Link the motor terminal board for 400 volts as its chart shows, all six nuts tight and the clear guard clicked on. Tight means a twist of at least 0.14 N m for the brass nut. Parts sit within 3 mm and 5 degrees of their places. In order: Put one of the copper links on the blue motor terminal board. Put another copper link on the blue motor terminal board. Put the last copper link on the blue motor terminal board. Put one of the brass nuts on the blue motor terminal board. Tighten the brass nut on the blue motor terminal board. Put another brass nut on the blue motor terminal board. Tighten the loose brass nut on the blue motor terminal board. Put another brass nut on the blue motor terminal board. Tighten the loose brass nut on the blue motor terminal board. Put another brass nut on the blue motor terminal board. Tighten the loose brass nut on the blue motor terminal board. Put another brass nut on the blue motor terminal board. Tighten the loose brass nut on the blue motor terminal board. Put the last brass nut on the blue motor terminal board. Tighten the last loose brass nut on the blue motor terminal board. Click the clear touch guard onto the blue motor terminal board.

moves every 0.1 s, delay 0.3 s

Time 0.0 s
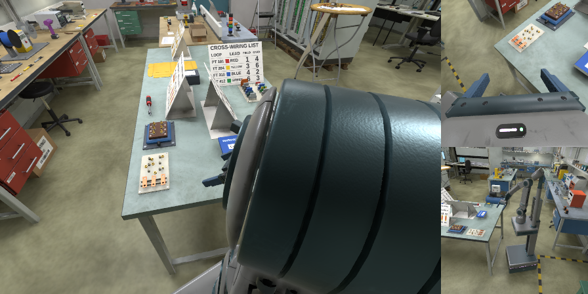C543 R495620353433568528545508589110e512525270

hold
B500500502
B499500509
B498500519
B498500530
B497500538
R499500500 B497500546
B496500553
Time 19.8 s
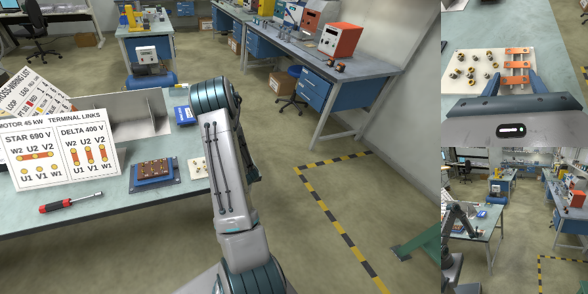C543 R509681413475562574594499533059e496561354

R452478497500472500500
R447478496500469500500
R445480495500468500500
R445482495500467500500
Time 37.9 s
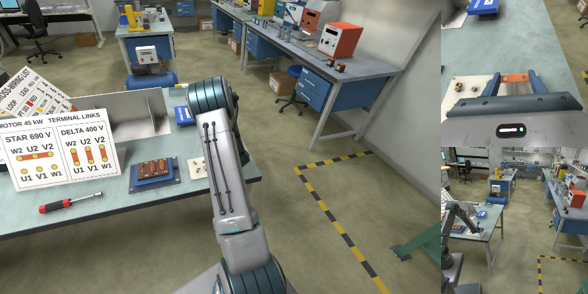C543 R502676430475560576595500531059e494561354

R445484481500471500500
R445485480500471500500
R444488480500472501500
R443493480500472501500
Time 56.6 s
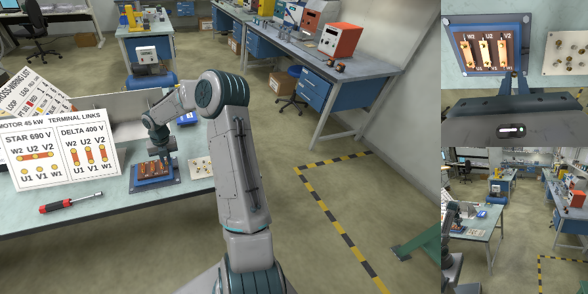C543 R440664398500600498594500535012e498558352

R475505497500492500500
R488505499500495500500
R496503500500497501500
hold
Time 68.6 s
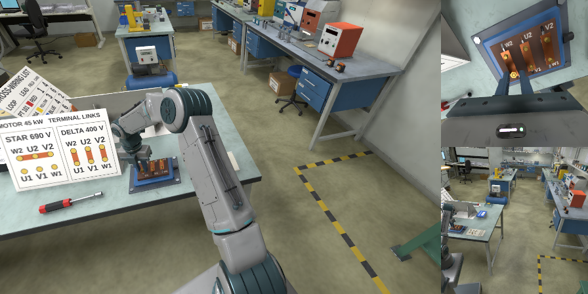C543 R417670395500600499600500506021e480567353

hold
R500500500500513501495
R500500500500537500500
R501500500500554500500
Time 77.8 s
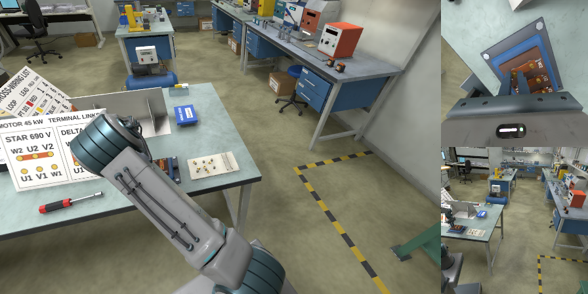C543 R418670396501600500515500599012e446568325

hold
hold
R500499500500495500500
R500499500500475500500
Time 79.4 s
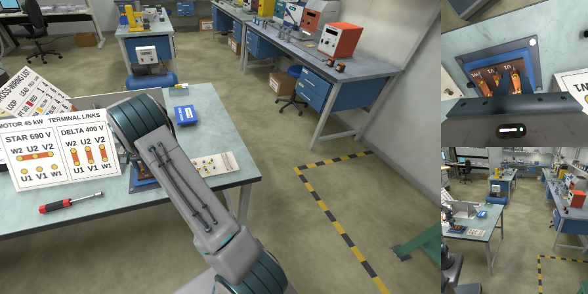C543 R417671396500600499402500479021e460563336

R500500500500440500500
R500500500501440500500
R500500500501440500500
R500500499500440500500
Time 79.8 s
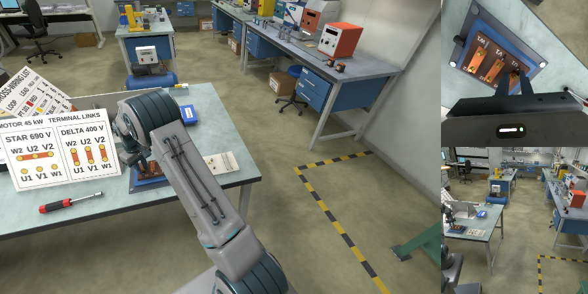C543 R417671395500600499455499411021e466563341

R500500500500441500500
R500500500500441500500
R500499500500440500500
R500499500500440500500
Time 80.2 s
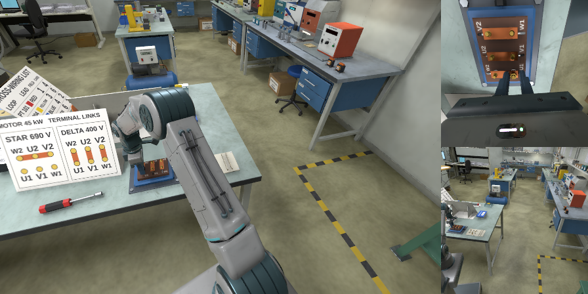C543 R417671395500600499542499409021e472563346

R500500500500441500500
R500501499501447500500
R500500500501456500487
R500500500500474500500
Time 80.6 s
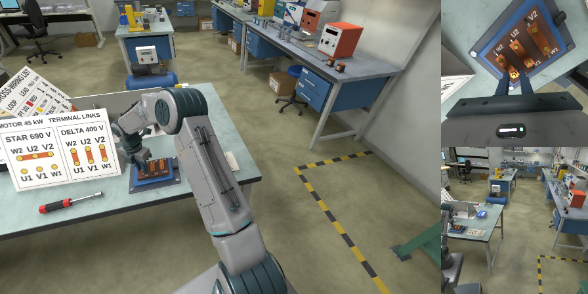C543 R417670395500600499597500475021e478566351

hold
hold
R500500500500504500495
R500500500500525500500
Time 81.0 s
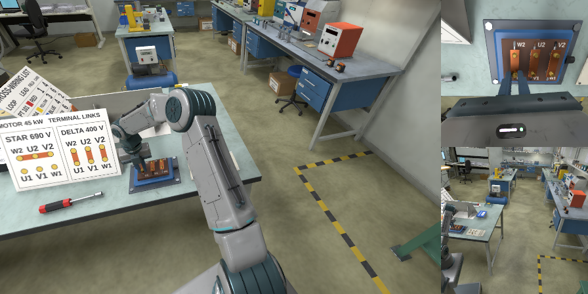C543 R417671395500600499593500537012e482568355

R500500500500547500500
R501500500500558500500
R501500500500560500500
R502500500500560500500
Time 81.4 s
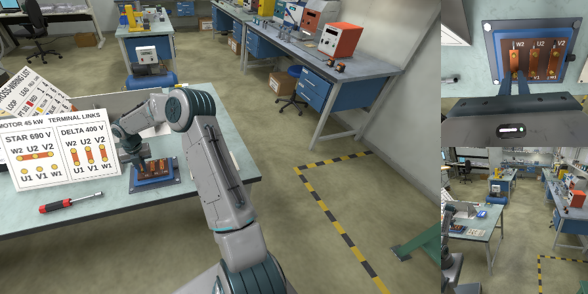C543 R417671395500600499597500523012e481567354

R502500500500560500500
R503500500499560499500
R503500500499560499500
R503501499499560499500
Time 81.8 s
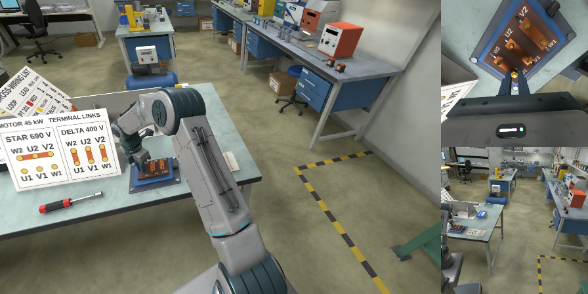C543 R417671395499600499580500440012e476564349

R503501499499561499500
R504501498499560499500
R504501498499560499500
R504501498499560499500
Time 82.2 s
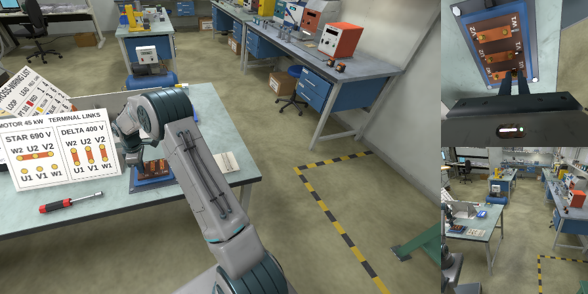C543 R417671396499600500504500400012e470563344

R504501497499560499500
R503501497498560499500
R503501497498560499500
R503501497499560500500
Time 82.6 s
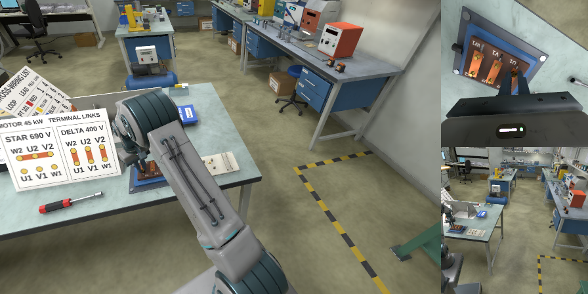C543 R417671396499600500424500435012e464562339

R502501497499560500500
R502501497499560500500
R501501497499560500500
R501501498499560500500
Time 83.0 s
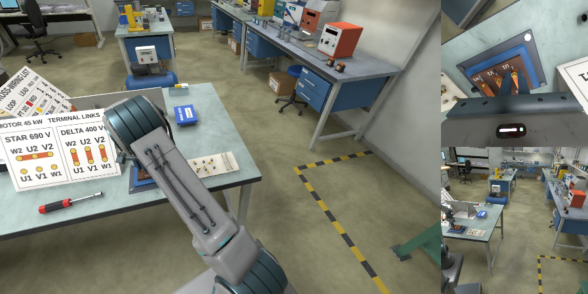C543 R417671396500600500402500518012e457563333

R501501498499559500500
R500501498499553500500e484509488
R500501499499544500500
R500501499499526499500
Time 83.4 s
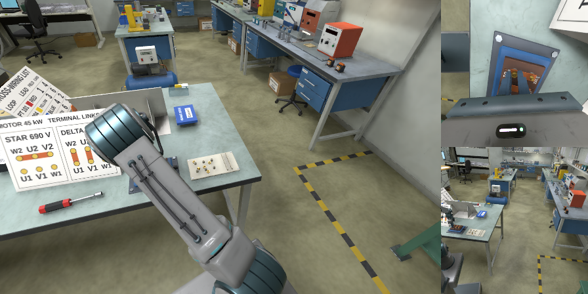C543 R418671396500600500453500588012e451565329

hold
R500501500500501500500
hold
hold
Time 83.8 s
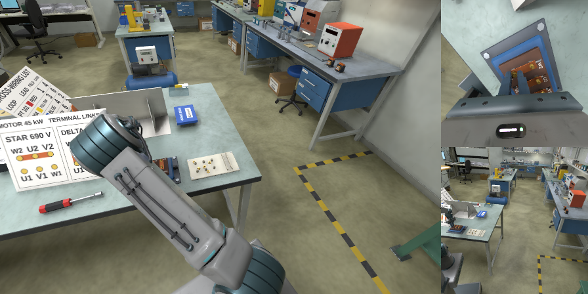C543 R418671396500600500514500599012e446568325

R500501500500500500515
R500501500500500500509
hold
R500500500
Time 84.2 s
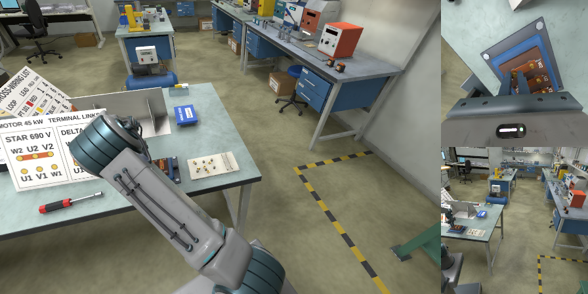C543 R418671396500600500515500599018e446568325

R500500500500495500500
R500500500500475500500
R500499500500453500500
R501499500500443500500
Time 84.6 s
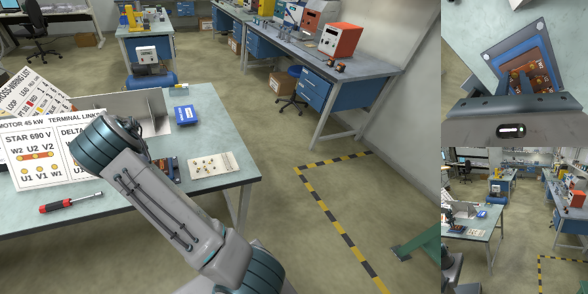C543 R418671396501600500514500599021e446569325

R501500500500441500500
R500500500500441500500
R500499500500441500500
R500499500500440500500
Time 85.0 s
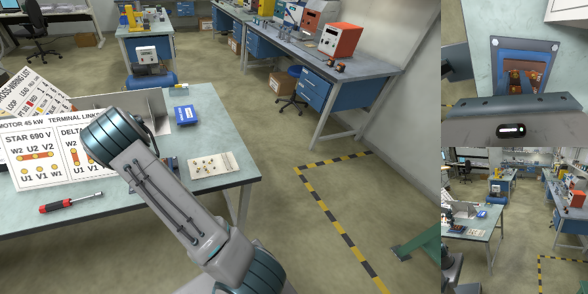C543 R418671396501600500449501586021e450566328

R500500500500440500500
R500500500500441500500
R500500500500441500500
R500500500500441500500
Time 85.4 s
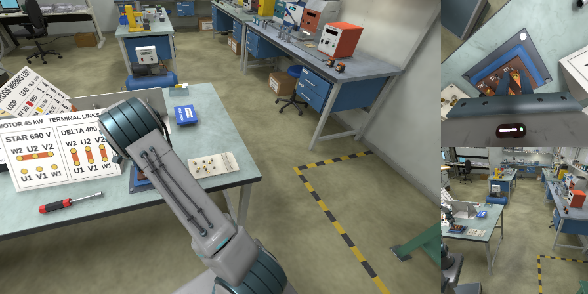C543 R418671396500600500400500503021e458563334

R500500500500441500500
R500500500500441500500
R500499500500440500500
R500500499500440500500
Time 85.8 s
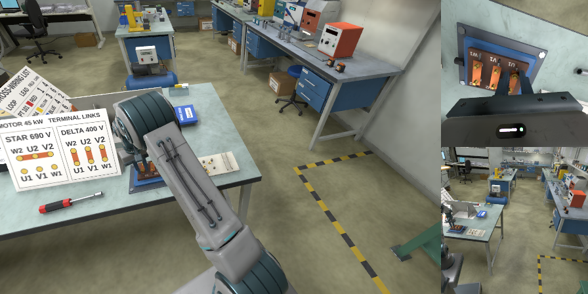C543 R417671396500600499426500433021e463563338

R500500499500441500500
R500500500500441500500
R500500500500443500500
R500500500501454500500
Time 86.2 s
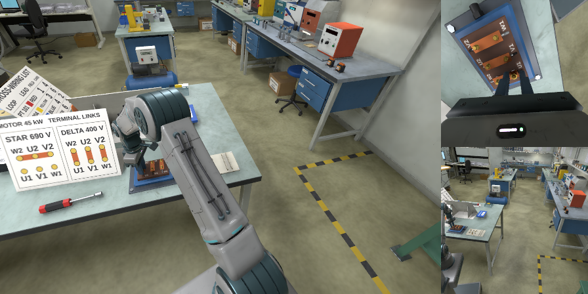C543 R417671395500600499506499400021e469563344

R500500500500467500487
R500500500500482500500
hold
hold
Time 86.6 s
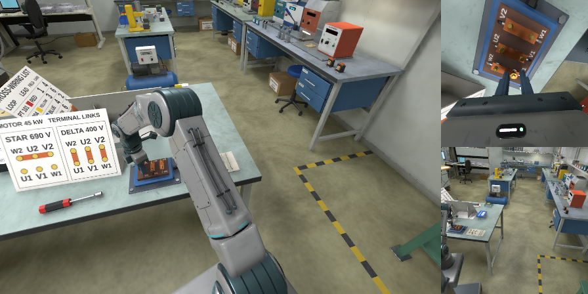C543 R417671395500600499572499431021e475564348

R501500499500505500495
R501500499500526500500
R501500499499548500500
R501500499499559500500
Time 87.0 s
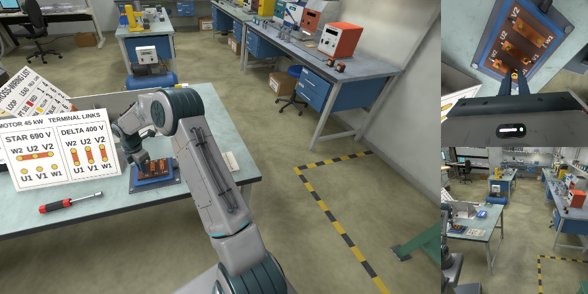C543 R417671395500600499579500439012e476565349

R502500499499561500500
R502500499499561500500
R502500499499562499500
R502500499499562499500
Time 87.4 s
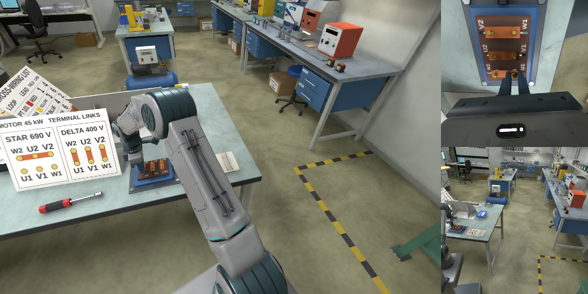C543 R417671396500600499523500403012e472564346

R502501499499562499500
R502501499499562500500
R502501499499562500500
R502501499499561500500e482502484
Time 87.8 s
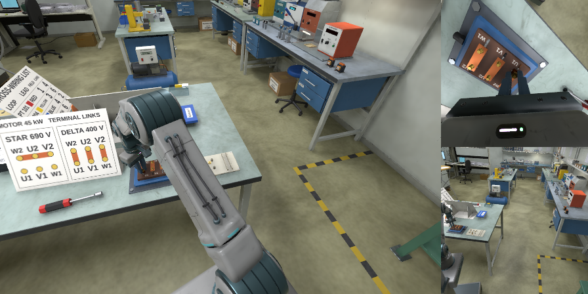C543 R417671396500600500439500421012e466563341

R502501499499561499500
R502501499499562499500
R502501499500562499500
R502501499500562500500
